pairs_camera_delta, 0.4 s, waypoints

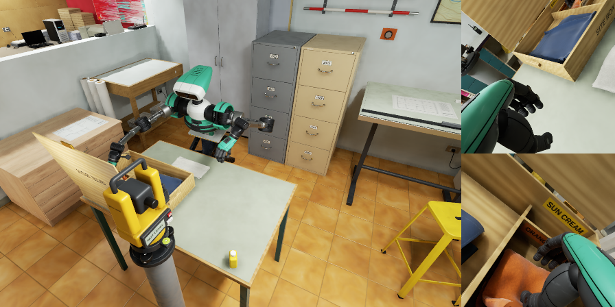R -714 181 1510, -3 85 52, -46 45 -76, 52, tips 17 11 124, 21 77 126, 4 78 125, -12 78 121, -28 80 109. L -39 23 1428, -2 82 57, 83 -31 46, 41, tips 15 -19 124, 21 -74 125, 4 -75 125, -12 -75 122, -28 -78 109. Base. Camera 1862, -1 -81 -59

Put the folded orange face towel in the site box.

R: position x=+1 y=-45 z=-29 grip=-3 thumb thumb_x=-2 thumb_y=+4 thumb_z=+1 index index_x=+0 index_y=+1 index_z=+0 middle middle_x=+0 middle_y=+0 middle_z=+0 ring ring_x=+0 ring_y=+1 ring_z=+0 little little_x=+0 little_y=+1 little_z=+1 | L: position x=+0 y=+0 z=+0 grip=-1 thumb thumb_x=+0 thumb_y=+0 thumb_z=+0 index index_x=+0 index_y=+0 index_z=+0 middle middle_x=+0 middle_y=-1 middle_z=+0 ring ring_x=+0 ring_y=-1 ring_z=+0 little little_x=+0 little_y=+0 little_z=+0 | base forward=+0 left=+0 turn_left=+0.0
